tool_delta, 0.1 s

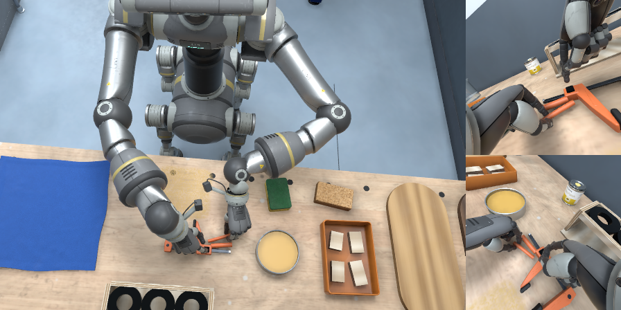R -34 1014 219, 11 86 49, 38 42 -82, 0, tips 27 65 79, 21 96 101, 4 34 53, -8 31 50, -19 32 46. L 56 1061 225, -19 95 -24, -30 18 94, 0, tips 13 -31 104, 13 -49 105, 5 -37 55, -8 -35 48, -18 -34 44. Camera 1077, 6 91 41, 100 -7 0

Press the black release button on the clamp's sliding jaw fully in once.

R505492487501500500500t500500500i502499501m500500500r500500500l500500500 L500500500500500500501t501492497i501508497m500500500r500500500l500500500
